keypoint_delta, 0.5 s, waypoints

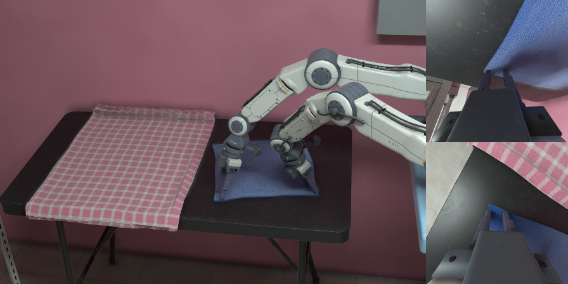R -36 1157 1558, -30 95 -8, -27 0 96, 27. L 245 1157 1568, 39 89 23, -51 0 86, 27. Camera 1915, -3 53 85, 100 5 0

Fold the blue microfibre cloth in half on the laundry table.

R500500500500501500500501500 L500500500
